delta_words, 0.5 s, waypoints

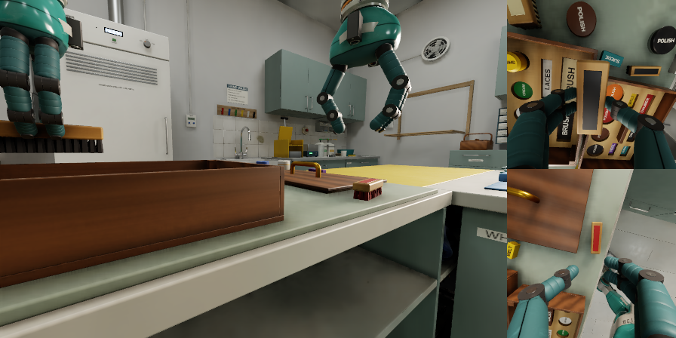R 158 -45 298, 0 100 0, 74 0 -67, 37, tips 0 -28 146, 12 26 146, -12 26 146. L -263 -34 250, -6 100 7, -62 -9 78, 35, tips 0 26 145, 12 -26 147, -12 -26 147. Base. Camera 942, 0 9 100, 100 0 0

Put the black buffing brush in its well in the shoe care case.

R right 0 tipaway 0 close 1t500500500i500499500m500500500 L right 126 down 9 away 31 tipaway 2 cw 7 tipleft 2 close 15t500487496i500511497m500511497 B500500500
